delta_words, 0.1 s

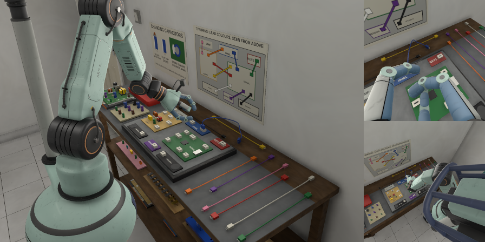R 2 591 1118, 77 63 8, -26 43 -87, 27, tips 0 -18 140, -18 -10 105, -23 14 147. Base. Camera 758, -4 49 87, 100 8 0

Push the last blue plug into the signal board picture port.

R right 4 up 4 near 10 tipaway 9 cw 14 tipleft 2 open 1t500500500i500500500m500500500 B500500500
